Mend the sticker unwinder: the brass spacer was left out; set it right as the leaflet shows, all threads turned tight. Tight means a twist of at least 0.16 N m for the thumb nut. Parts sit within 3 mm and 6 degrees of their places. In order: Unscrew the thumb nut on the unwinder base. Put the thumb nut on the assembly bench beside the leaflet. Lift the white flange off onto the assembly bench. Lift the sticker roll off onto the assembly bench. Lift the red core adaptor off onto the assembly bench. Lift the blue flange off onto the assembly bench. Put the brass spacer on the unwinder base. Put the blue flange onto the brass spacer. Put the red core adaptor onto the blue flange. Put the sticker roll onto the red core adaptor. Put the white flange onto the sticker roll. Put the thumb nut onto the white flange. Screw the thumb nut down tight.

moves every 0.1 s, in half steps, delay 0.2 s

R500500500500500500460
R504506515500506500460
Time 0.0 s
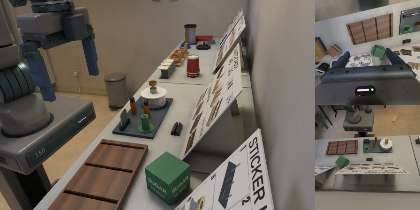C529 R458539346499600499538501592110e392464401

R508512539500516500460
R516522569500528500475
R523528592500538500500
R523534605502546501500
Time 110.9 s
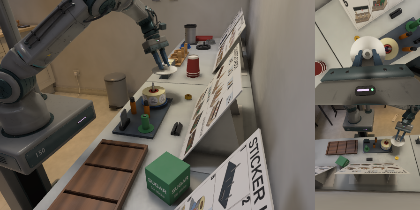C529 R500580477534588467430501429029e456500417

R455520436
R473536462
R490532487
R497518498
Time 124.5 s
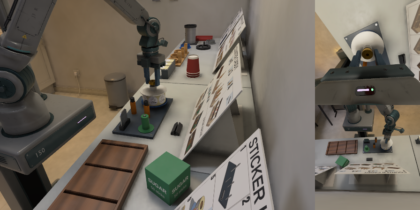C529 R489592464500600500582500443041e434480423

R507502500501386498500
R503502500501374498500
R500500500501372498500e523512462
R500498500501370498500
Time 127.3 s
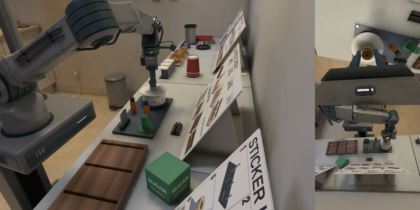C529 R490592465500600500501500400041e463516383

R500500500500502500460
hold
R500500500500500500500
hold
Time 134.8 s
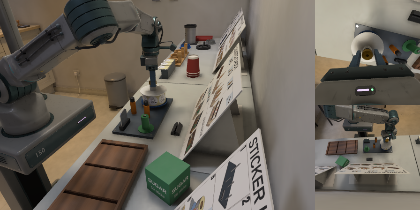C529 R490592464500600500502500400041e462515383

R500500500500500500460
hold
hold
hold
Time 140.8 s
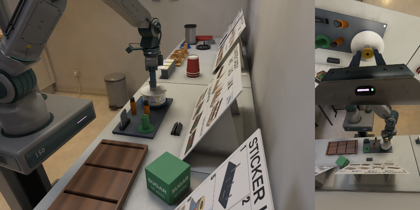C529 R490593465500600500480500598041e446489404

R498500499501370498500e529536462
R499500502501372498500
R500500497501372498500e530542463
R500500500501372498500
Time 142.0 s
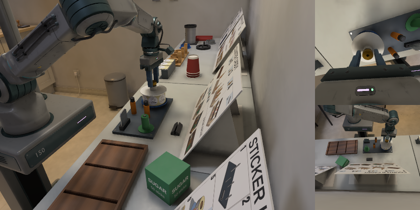C529 R490593464500600500484500401041e461513384

hold
hold
hold
R500500500500500500460
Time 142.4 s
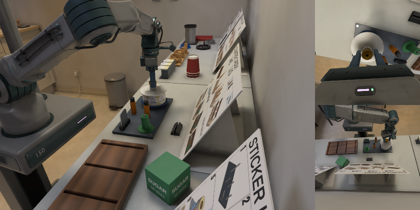C529 R490593464500600500503500400041e462515384

hold
hold
hold
R501500498499520502500
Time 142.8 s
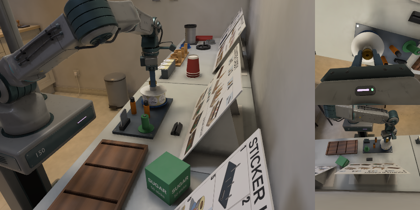C529 R490593465500600500503500400031e462515384

R501500498499566502500e492482507
R501500498499606502500
R500500500499626502500e481458518
R500500500497630500500
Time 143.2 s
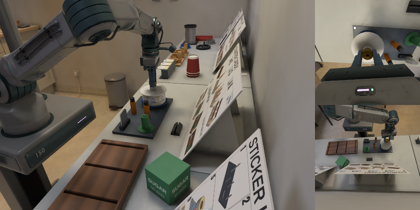C529 R490593465500600500465500406031e461511385

R502500501496630502500e477456528
R502500501498630503500
R503500502499630502500e476460532
R503500502499630502500
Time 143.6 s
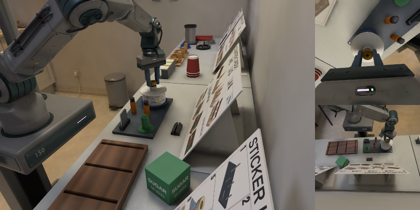C529 R489593464500600500402500478031e456503390

R503500502499630502500
R506500502499630502500e474464538
R506500502499630502500
R506500502499630502500
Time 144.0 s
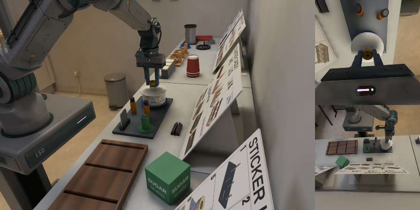C529 R489593464500600500415500553031e450494397

R506500502499632502500e476470539
R507500500499632502500
R507500500500630500500
R507502500500630500500e476478539
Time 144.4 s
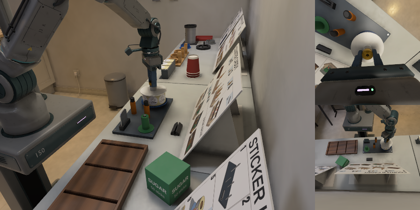C529 R489593465499600500499500600031e445488405

R507502500498630499500
R508502499497630500500
R507502498497630500500e478486536
R507502498497630500500
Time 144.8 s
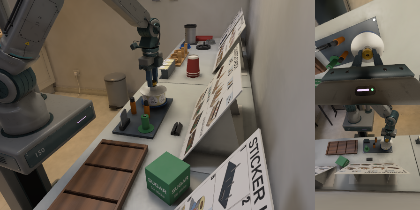C529 R489593465499600500569500572031e440484413

R506502499497630500500
R506502499497630500500
R506502499497630500500e483492532
R506502499497612500500
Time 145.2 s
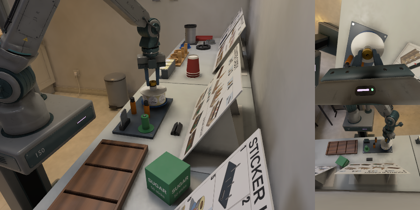C529 R489593465500600500600500492031e436481420

R506502499499568502500
hold
R506502499500504500500
hold
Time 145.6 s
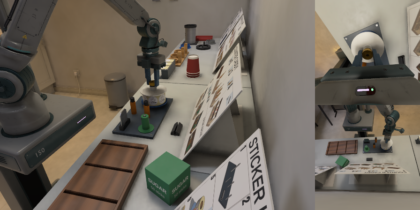C529 R489593465500600500582500443031e434480423

R500500500
hold
hold
hold
R501500498500500500510
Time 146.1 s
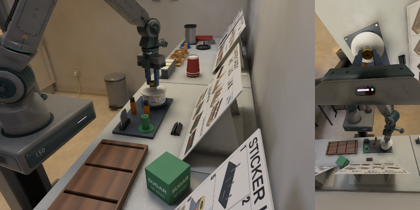C529 R489593465500600500582500443031e434480423

hold
hold
R502500501500472500500
R503502500500426500500
R504502498501392498500
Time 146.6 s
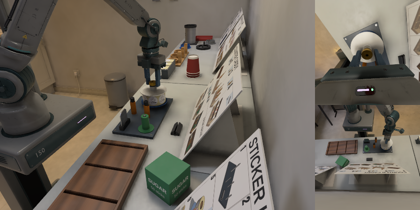C529 R489593465500600500585500448041e434480423

R502500497501382498500
R500498500501380498500e522510464
R499500502500380500500
R500500500502380501500
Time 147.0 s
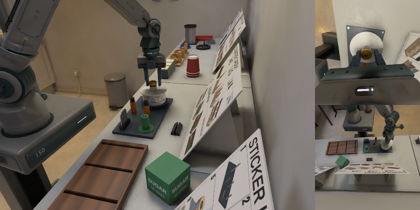C529 R490593464500600500597500523041e438482418

R500500500501380498500
R498500499501380498500e522518461
R500500500501380498500
R500500500500382500500
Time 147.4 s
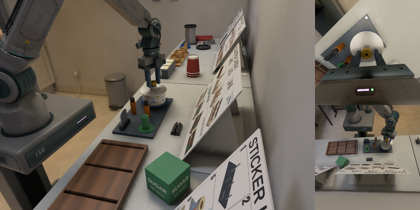C529 R490593464500600500558500582041e442485411

R500498500501382498500
R497500500501380498500e526526462
R500500497501380498500
R501500498500380500500
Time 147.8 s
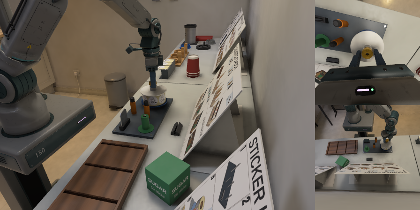C529 R490593465500600500469500595041e446489403

R500500500500380500500
R499500502501380498500e528536463
R500500500501382498500
R498500499501382498500
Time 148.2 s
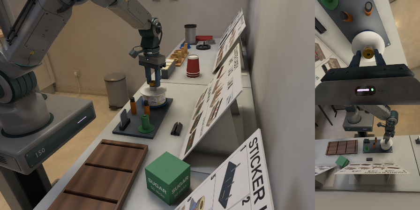C529 R490593465500600500414500551041e452496396

R500500500501380498500e526540469
R500500500501380498500
R501500498501380498500
R500500500501408498500e517534480
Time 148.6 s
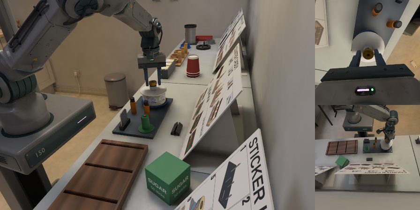C529 R490593464500600500408500461041e457503390

R498500499500454500500
R500500500500488500500
hold
hold
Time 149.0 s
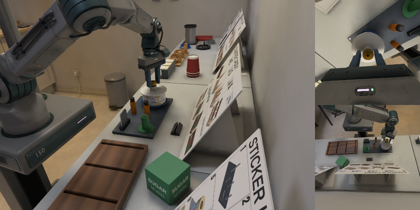C529 R490593464500600500431500428041e459508387

R498500499500502500460
hold
R500500500500500500500
hold
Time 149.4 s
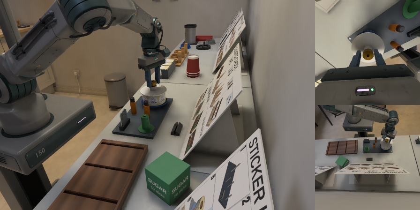C529 R490593464500600500431500428031e459508387

R502500501500510500500
R502500501500552500500
R502500501499596502500e483468520
R502500501499620502500
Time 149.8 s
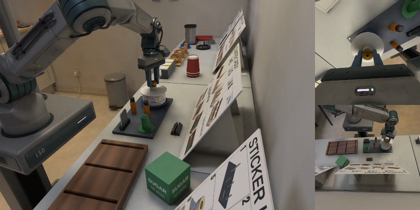C529 R490593464500600500427500431031e458506388

R503500502499624502500e478460529
R503500502499626502500
R505500504499626502500
R505500504499626502500e475466536
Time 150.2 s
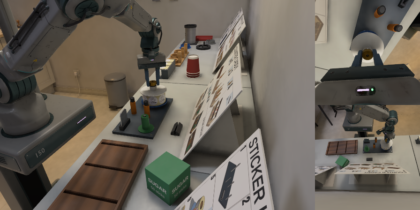C529 R489593464500600500400500503031e453498393

R508500503499626502500
R508500503500626500500
R508500503500626500500e475472536
R507500500500626500500e476476535
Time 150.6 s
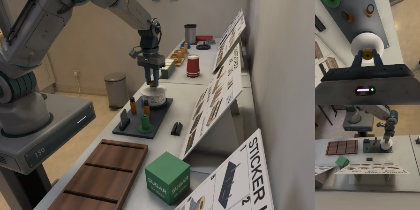C529 R489593464499600500446500584031e448491401

R507502500500624500500
R507502500498624499500
R507502500497620500500e480482537
R508502499497600500500
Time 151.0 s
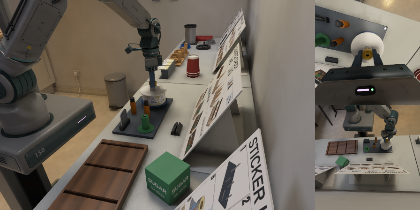C529 R489593465500600500527500596031e443486408

R508502499498578499500
R508502499498566499500
R508502499500562500500
R507502498500562500500
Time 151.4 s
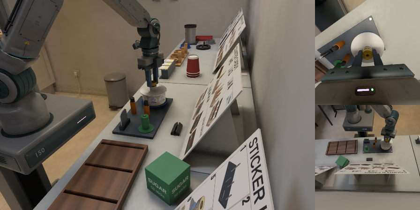C529 R489593465500600500572500569031e440484413

R507502498497562500500
R507502498497562500500
R507502498499562502500e495498514
R507502498500562500500
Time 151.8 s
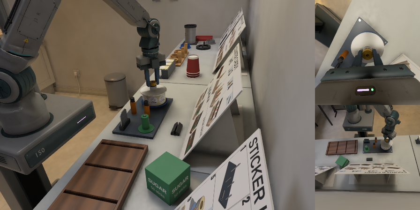C529 R489593465500600500594500534031e438482417

R507502498500564500500
R507502498499564502500
R507502498499560502500
R507502498500546500500
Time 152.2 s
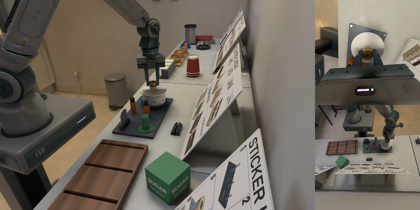C529 R489593465500600500600500493031e436481420

R500500500500486500500
R502500501
hold
hold
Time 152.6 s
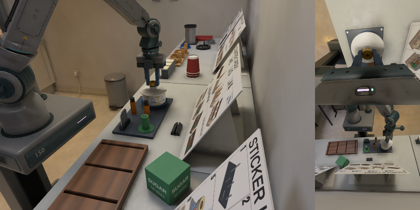C529 R489593465500600500598500483031e435481421

hold
R501500498500498500540
hold
hold
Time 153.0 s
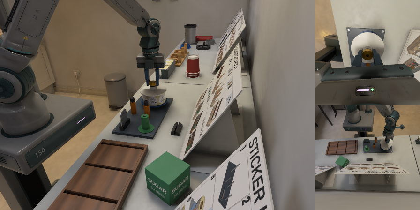C529 R489593465500600500599500484039e436481421

hold
R500494500
R500476500
R500452500
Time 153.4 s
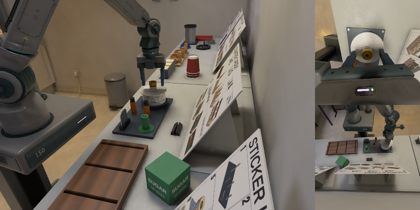C529 R489593465500600500599500485071e436481421

R500428500
R501416498
R501410498
R500416500
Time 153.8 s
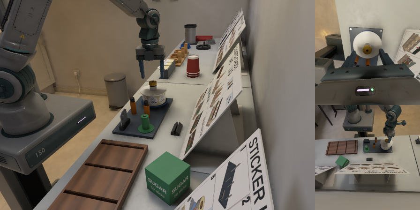C529 R489580465500600500599500485071e429477419

R500432500
R500454500
hold
R500494500
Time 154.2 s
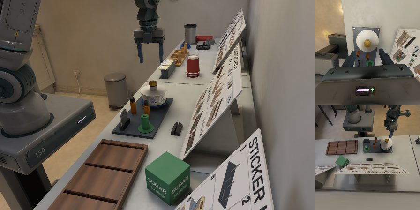C529 R489566465500600500599500485071e424474418

hold
hold
hold
hold
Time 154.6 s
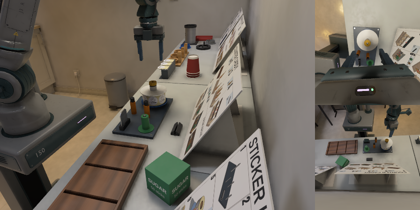C529 R489566465500600500599500485071e423474418

hold
hold
hold
hold
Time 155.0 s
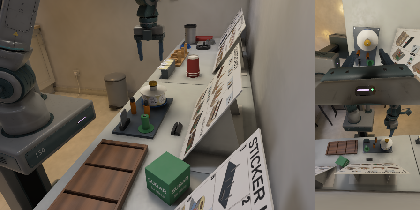C529 R489566465500600500599500485071e423474418

done
